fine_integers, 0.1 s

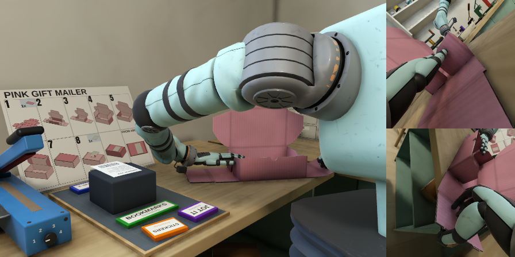R 460 -254 815, 8 -14 -99, 39 92 -10, 20, tips 14 17 90, 14 62 91, 5 37 62. L 552 91 793, -5 -52 -85, 7 85 -52, 25, tips 46 -87 63, 22 -120 81, 6 -128 86. Base. Camera -318 511 1118, 92 -34 -17, -34 -94 1
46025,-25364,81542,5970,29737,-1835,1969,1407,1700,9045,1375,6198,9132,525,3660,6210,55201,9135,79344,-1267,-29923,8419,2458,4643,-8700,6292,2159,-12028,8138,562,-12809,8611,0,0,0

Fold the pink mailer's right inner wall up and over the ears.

46106,-25235,81905,5868,29616,-3304,1850,1433,1777,8993,1375,6098,9232,523,3728,6247,55182,9154,78708,-1258,-29980,8152,1035,4717,-8673,6316,2375,-11467,8717,129,-12685,8860,-11,-9,2
